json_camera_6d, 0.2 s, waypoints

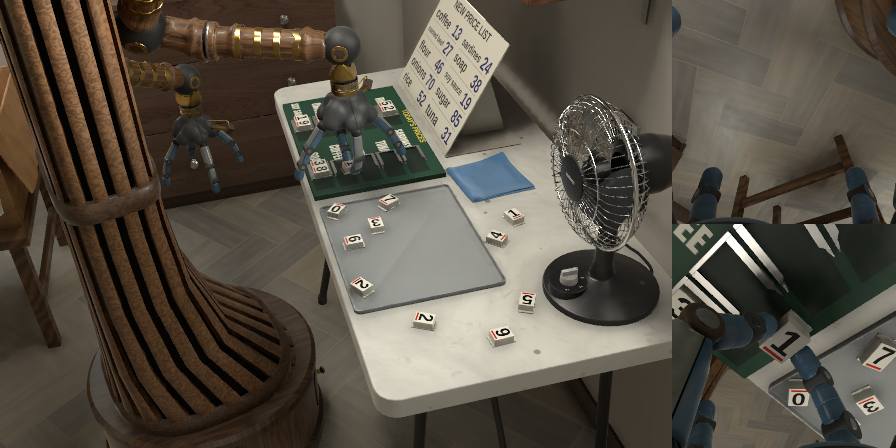R 34 -139 1847, 8 81 59, 31 54 -78, 24, tips 0 -22 178, 122 0 174, 0 22 179, -122 0 174. L -380 -157 2334, 8 81 58, 44 50 -75, 195, tips 0 110 179, 110 0 179, 0 -110 179, -110 0 179. Base. Camera 1774, -8 -81 -58
{"right": {"position": [0.034, -0.139, 1.847], "rotation": [0.947, -0.245, 0.208, 0.311, 0.538, -0.783], "gripper": 0.024, "thumb": [0.000, -0.022, 0.178], "index": [0.122, 0.000, 0.174], "middle": [0.000, 0.022, 0.179], "ring": [-0.122, 0.000, 0.174]}, "left": {"position": [-0.380, -0.157, 2.334], "rotation": [0.896, -0.313, 0.314, 0.437, 0.499, -0.749], "gripper": 0.195, "thumb": [0.000, 0.110, 0.179], "index": [0.110, 0.000, 0.179], "middle": [0.000, -0.110, 0.179], "ring": [-0.110, 0.000, 0.179]}, "base": [0.000, 0.000, 0.000]}

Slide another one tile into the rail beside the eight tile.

{"right": {"position": [0.028, -0.131, 1.854], "rotation": [0.971, -0.196, 0.139, 0.227, 0.557, -0.799], "gripper": 0.009, "thumb": [0.000, -0.017, 0.176], "index": [0.119, 0.000, 0.176], "middle": [0.000, 0.015, 0.176], "ring": [-0.119, 0.000, 0.175]}, "left": {"position": [-0.380, -0.157, 2.333], "rotation": [0.896, -0.314, 0.314, 0.437, 0.500, -0.748], "gripper": 0.195, "thumb": [0.000, 0.110, 0.179], "index": [0.110, 0.000, 0.179], "middle": [0.000, -0.110, 0.179], "ring": [-0.110, 0.000, 0.179]}, "base": [0.000, 0.000, 0.000]}
